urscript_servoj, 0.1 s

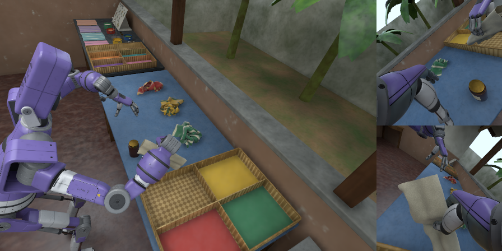R joints 92 36 -32 80 90 -94 -46, 570 -169 203, 2 9 -100, 18 98 9, 8, tips 16 36 124, 21 57 125, 3 62 126, -13 59 121. L joints 112 58 -65 127 68 -83 51, 486 153 233, 0 0 -100, -96 27 0, 96, tips 15 11 123, 21 -105 124, 4 -105 126, -12 -106 122. Torso joints 375. Base. Camera 291 -820 1025, 41 63 -66, 88 -46 11
servoj([1.5997, 0.6336, -0.5636, 1.4000, 1.5743, -1.6412, -0.8083]) # right
rq_move(233) # right
set_thumb([0.016, 0.036, 0.124]) # right
set_index([0.021, 0.057, 0.125]) # right
set_middle([0.003, 0.062, 0.126]) # right
set_ring([-0.013, 0.059, 0.121]) # right
servoj([1.9509, 1.0096, -1.1383, 2.2177, 1.1805, -1.4559, 0.8940]) # left
rq_move(0) # left
set_thumb([0.015, 0.011, 0.123]) # left
set_index([0.021, -0.105, 0.124]) # left
set_middle([0.004, -0.105, 0.126]) # left
set_ring([-0.012, -0.106, 0.122]) # left
set_torso([0.375])
set_base([0.000, 0.000, 0.0000])

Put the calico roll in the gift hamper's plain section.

servoj([1.6006, 0.6324, -0.5645, 1.4015, 1.5732, -1.6410, -0.8060]) # right
rq_move(254) # right
set_thumb([0.016, 0.043, 0.122]) # right
set_index([0.020, 0.054, 0.124]) # right
set_middle([0.004, 0.058, 0.125]) # right
set_ring([-0.012, 0.058, 0.121]) # right
servoj([1.9498, 1.0129, -1.1377, 2.2180, 1.1815, -1.4537, 0.8920]) # left
rq_move(1) # left
set_thumb([0.015, 0.011, 0.124]) # left
set_index([0.021, -0.105, 0.125]) # left
set_base([0.000, -0.032, -0.0016])
